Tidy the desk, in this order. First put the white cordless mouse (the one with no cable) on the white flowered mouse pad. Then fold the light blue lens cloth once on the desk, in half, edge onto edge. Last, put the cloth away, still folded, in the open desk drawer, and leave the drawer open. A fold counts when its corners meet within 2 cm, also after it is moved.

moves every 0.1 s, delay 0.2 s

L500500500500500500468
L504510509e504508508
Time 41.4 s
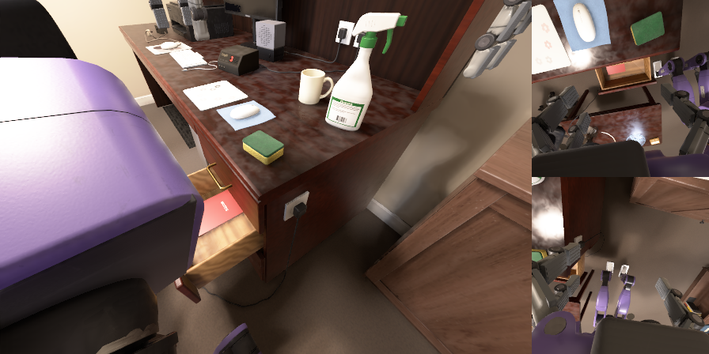C547 R576522301500600500557500418128e594485223 L462520361500600500557500418128e399497321

L511524523e511519519
L517534533e515518521
L518537536e517515520
L518536535e517513518
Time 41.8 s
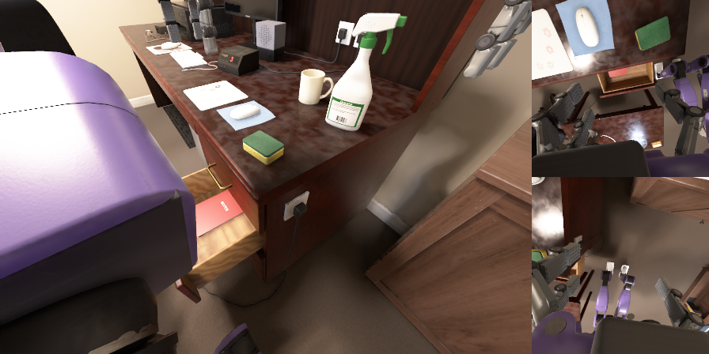C547 R576522301500600500557500418128e594485223 L464525365500600500557500418115e401501325

L517535534501499500500e517509516
L517536534e518508515
L517536535e520508515
L517536535e522510516
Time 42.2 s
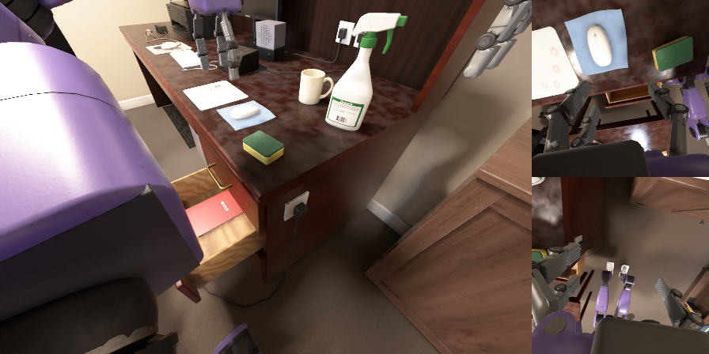C547 R576522301500600500557500418128e594485223 L473543383500600499558499419096e408507333

L517535535
L513526526
L505512512
hold
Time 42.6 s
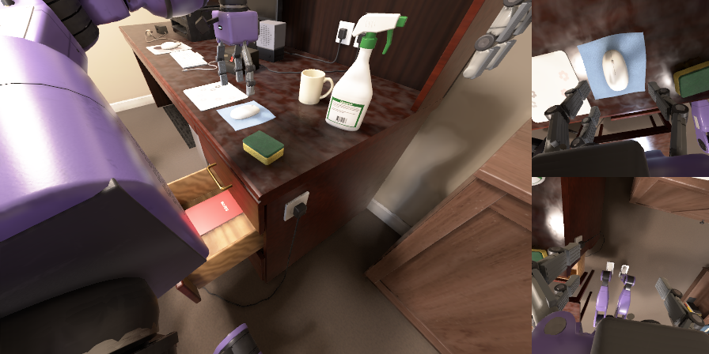C547 R576522301500600500557500418128e594485223 L480558397500600499558499418096e419511341

hold
L500502500
L500514500
L500526500
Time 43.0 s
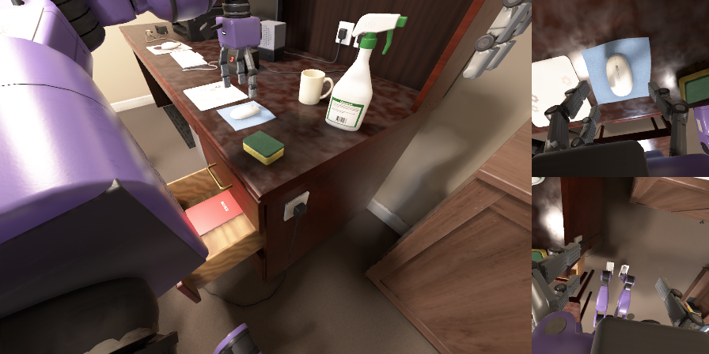C547 R576522301500600500557500418128e594485223 L481560399500600500558500419096e421511342

L499528500
L500525501500501500500
L500521501
L500517500e499506501
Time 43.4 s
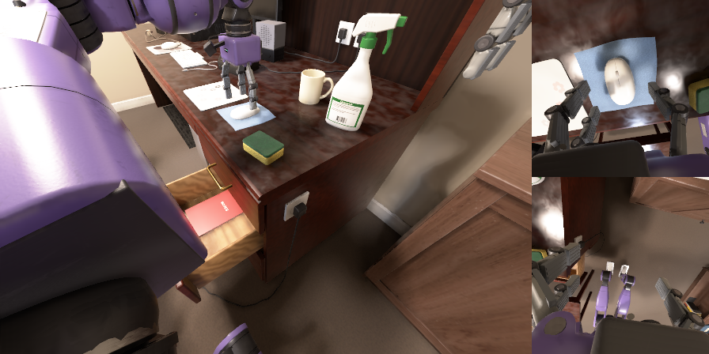C547 R576522301500600500557500418128e594485223 L481570399500600500558500419096e420511341

L500510500
L500503500
hold
hold
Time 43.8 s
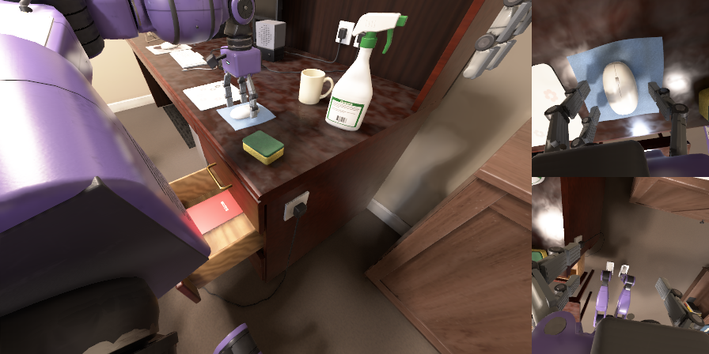C547 R576522301500600500557500418128e594485223 L481576399500600500557500418096e419513341

L500500500500500500460
L500500500500500500460
L500500500500500500460
hold
L500500500500500500460
L500500500500500500467
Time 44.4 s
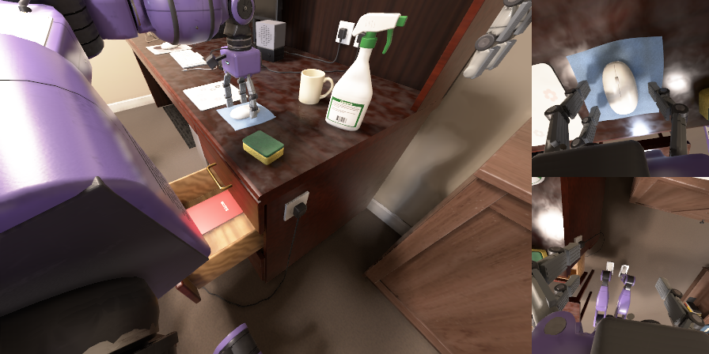C547 R576522301500600500557500418128e594485223 L481576399500600500557500418093e419513341

hold
hold
hold
hold
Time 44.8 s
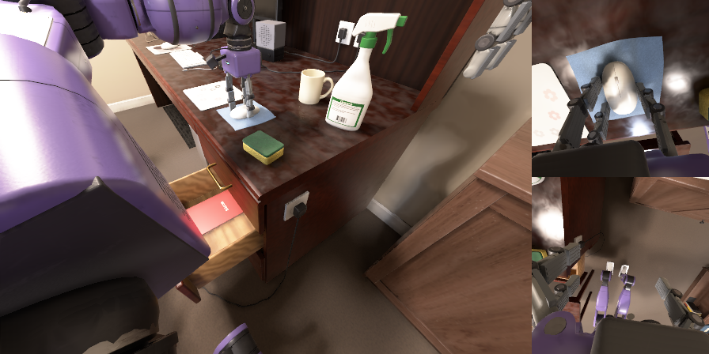C547 R576522301500600500557500418128e594485223 L481576399500600500557500418056e419513341

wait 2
L498488503
L494476507
L485473515
L476478523
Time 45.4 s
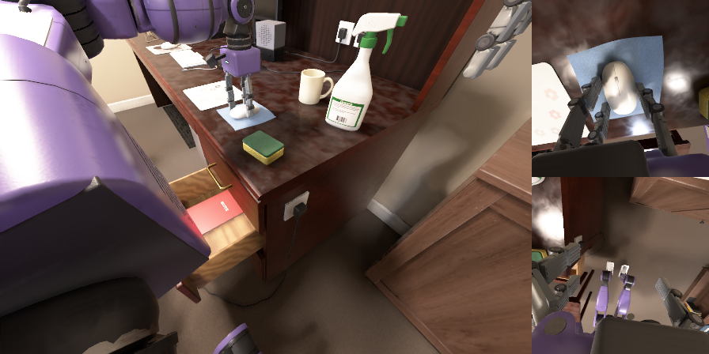C547 R576522301500600500557500418128e594485223 L480574400500600500557500418056e419513341

L470488530
L467496534
L466500536
L465502536
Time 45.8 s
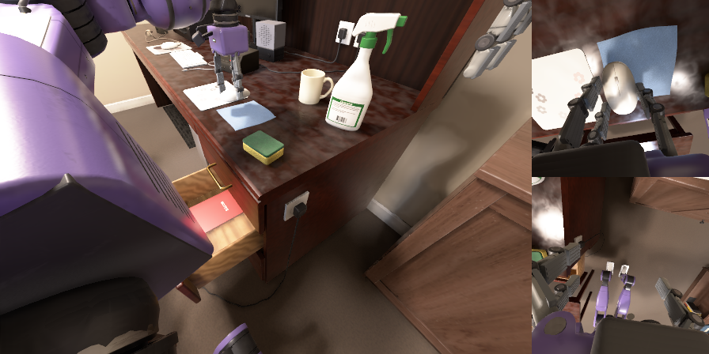C547 R576522301500600500557500418128e594485223 L471565409500600500557500418056e420513342

L468506533
L471511529
L479517522
L487520514
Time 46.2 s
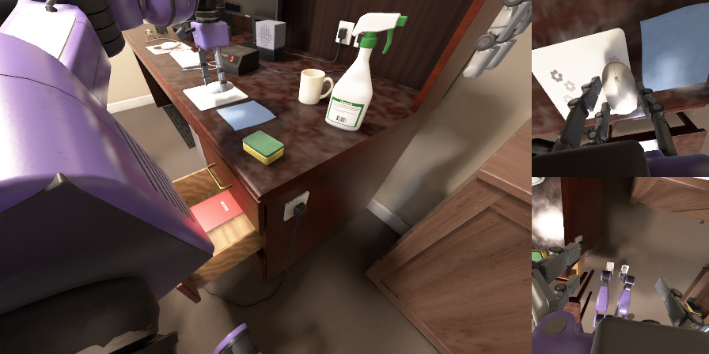C547 R576522301500600500557500418128e594485223 L456566424501600499557499418056e428513345

L493518508
L497513504
L499506501
hold
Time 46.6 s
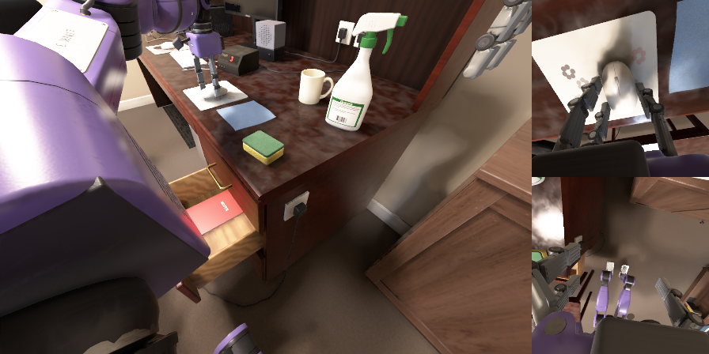C547 R576522301500600500557500418128e594485223 L449574431500600500557500418056e434514348

L500500500
hold
L500500500500500500526
hold
hold
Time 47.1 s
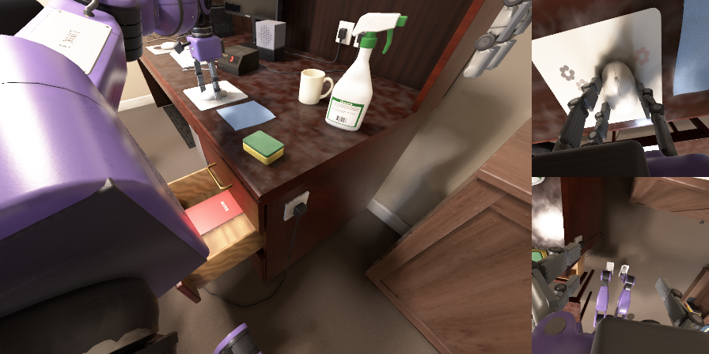C547 R576522301500600500557500418128e594485223 L448575431500600500557500418056e434514348

hold
hold
hold
hold
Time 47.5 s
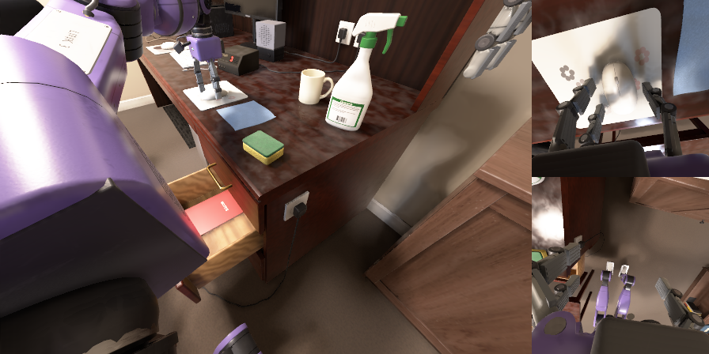C547 R576522301500600500557500418128e594485223 L448575431500600500557500418081e434514348

hold
L500486500
L502471499
L511466492
L521470484499501500500
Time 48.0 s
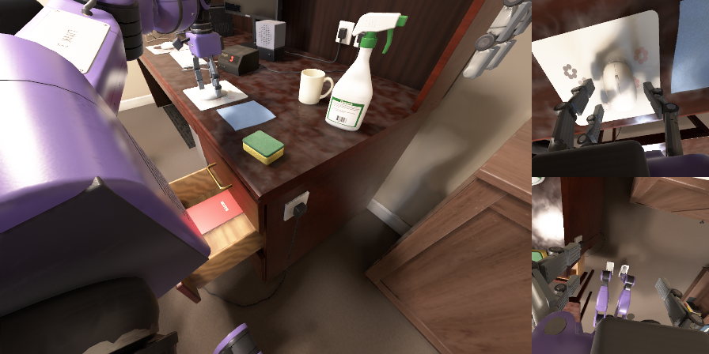C547 R576522301500600500557500418128e594485223 L448571431500600500557500418082e435514347

L530480476499502500500
L538490471499502500500
L540494468499502499500
L538495470498502499500
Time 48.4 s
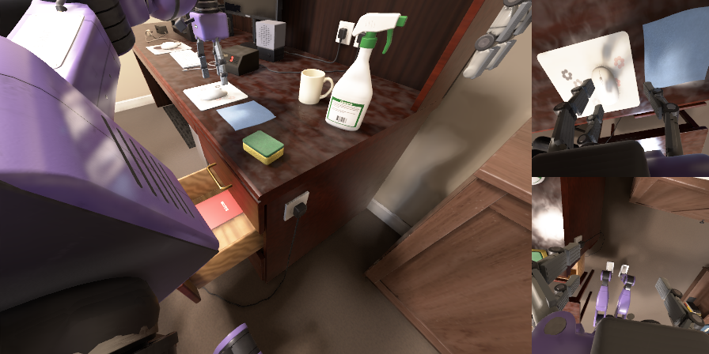C547 R576522301500600500557500418128e594485223 L459560423500600500556500417082e430513346

L523497481
L509500494
hold
L500500500
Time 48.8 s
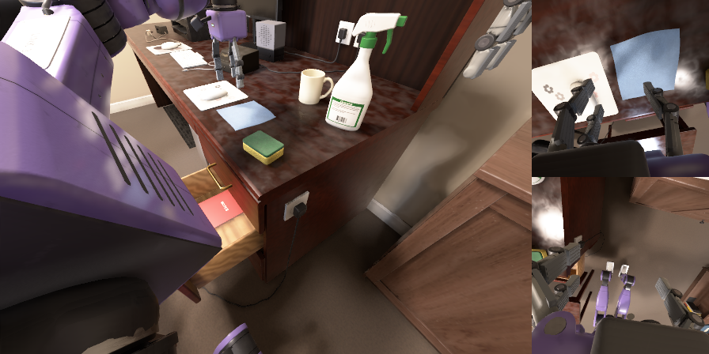C547 R576522301500600500557500418128e594485223 L472558414500600499554499416082e426513345

L500501499500500500460
L500510499500500500460
L500520500500500500460
L500523500500500500460
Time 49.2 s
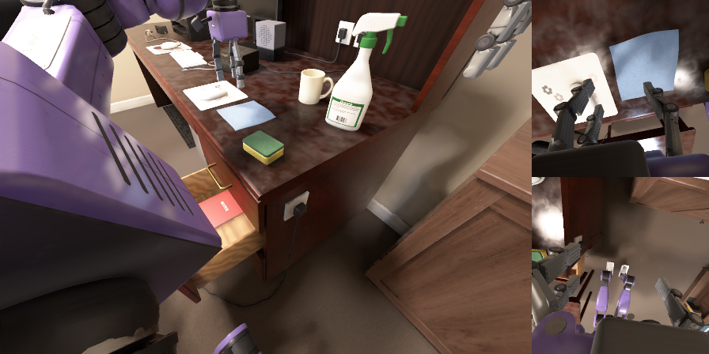C547 R576522301500600500557500418128e594485223 L472559413501600499554499416082e427513345

L500523500500500500467
L500522500
L500521500e498498498
L500516500
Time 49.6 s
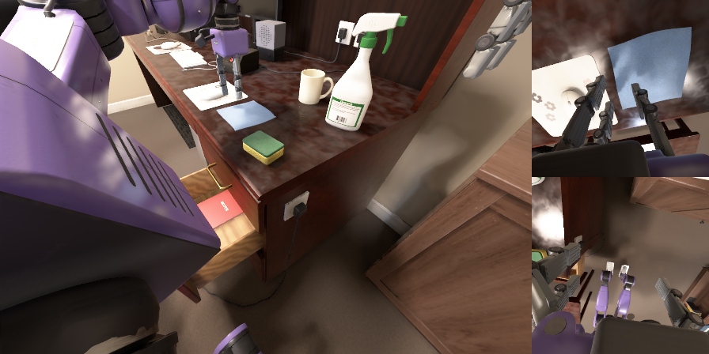C547 R576522301500600500557500418128e594485223 L472569413500600498554499416040e425514345

L500511500
L501508500
L500508500
L500505500
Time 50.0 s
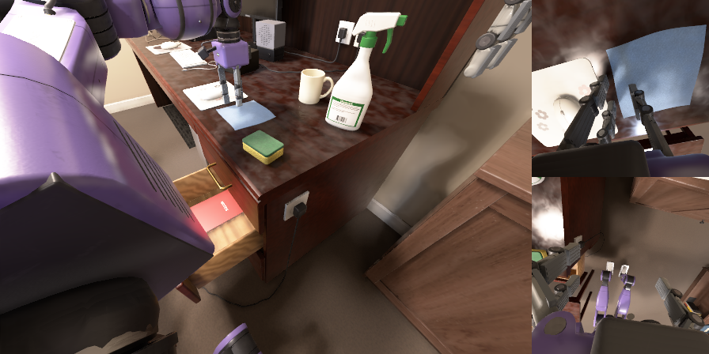C547 R576522301500600500557500418128e594485223 L472576413500600499554499416032e425514344

hold
hold
L500502500
L500503500
hold
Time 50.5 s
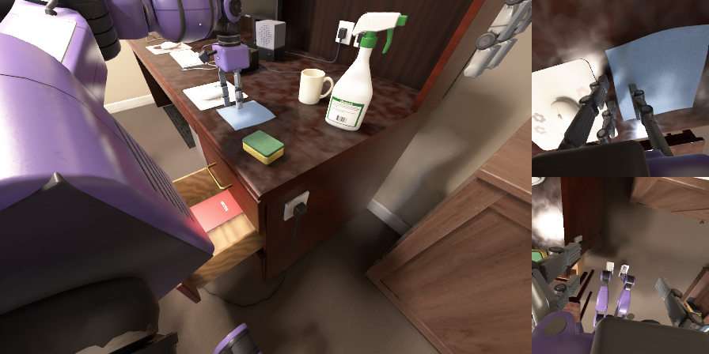C547 R575522301500600500557500418128e594485223 L472577413501600498554498416032e425514344

hold
L500504500500500500468
hold
L500505501
hold
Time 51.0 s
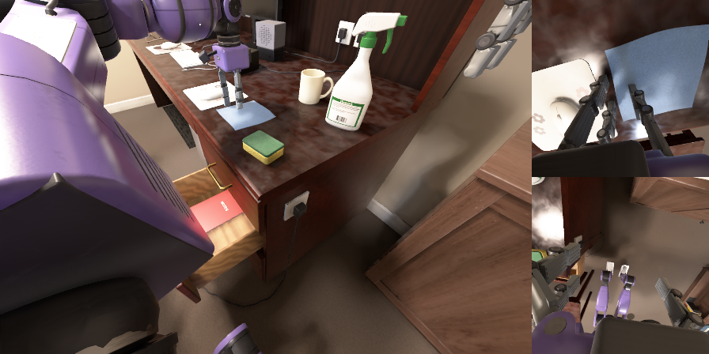C547 R575522301500600500557500418128e594485223 L472577413501600498554498416032e425514344

L499506501
hold
L499503500
hold
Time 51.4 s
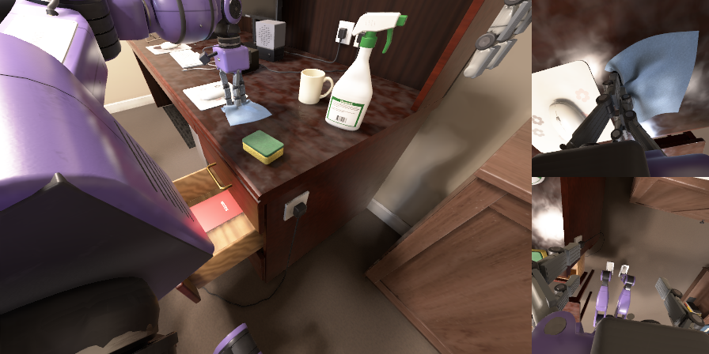C547 R576522301500600500557500418128e594485223 L472578413501600498554498416000e425514344

hold
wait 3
L500497499
L501490497
L503483495501500501500
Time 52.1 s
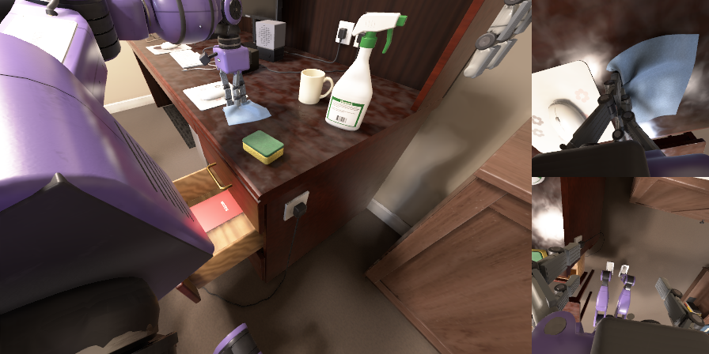C547 R575522301500600500557500418128e594485223 L472578413501600498554498416000e425514344

L505480492502500501500
L507482488
L508486486
L511488484
